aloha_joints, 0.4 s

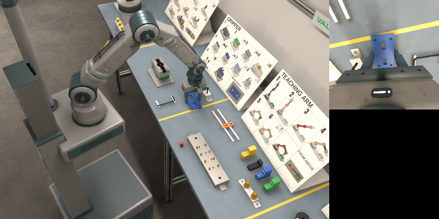R joints 29 39 12 106 -12 36 -80, 535 -165 14, 1 1 -100, -94 33 -1, 57. Torso joints 526. Base. Camera -222 -993 1160, 39 55 -74, 82 -58 0
[0.499, 0.683, 0.211, 1.847, -0.213, 0.627, -1.397, 0.52, 0.526, 0.000, 0.000, 0.000]

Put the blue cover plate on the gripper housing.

[0.509, 0.586, 0.239, 1.845, -0.187, 0.726, -1.403, 0.43, 0.526, 0.000, 0.000, 0.000]
